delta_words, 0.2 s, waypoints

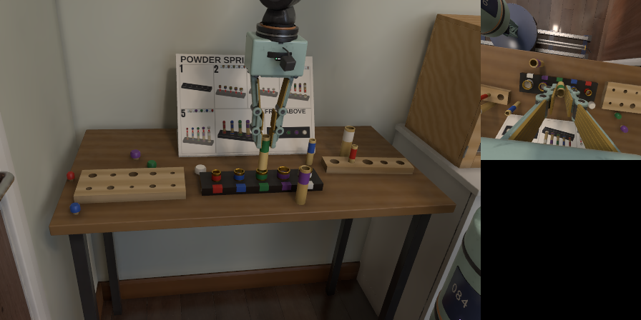R 88 414 871, 0 100 0, -99 0 -17, 22. Base. Camera 1368, 3 48 87, 100 -6 0

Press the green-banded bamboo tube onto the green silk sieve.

R right 1 down 3 away 11 tipaway 0 close 22 B500500500
